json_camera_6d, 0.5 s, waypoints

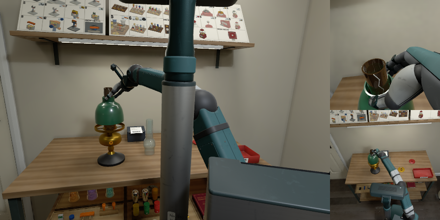R -274 -66 932, -77 59 23, 12 -22 97, 52, tips 15 13 125, 21 81 125, 4 80 125. Camera 504, 2 -97 -23
{"arm": {"position": [-0.274, -0.066, 0.932], "rotation": [-0.622, -0.777, -0.098, 0.123, -0.221, 0.968], "gripper": 0.052, "thumb": [0.015, 0.013, 0.125], "index": [0.021, 0.081, 0.125], "middle": [0.004, 0.080, 0.125]}}

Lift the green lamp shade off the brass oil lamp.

{"arm": {"position": [-0.272, -0.121, 0.920], "rotation": [-0.622, -0.777, -0.097, 0.126, -0.222, 0.967], "gripper": 0.037, "thumb": [0.018, 0.032, 0.122], "index": [0.021, 0.069, 0.124], "middle": [0.004, 0.074, 0.124]}}
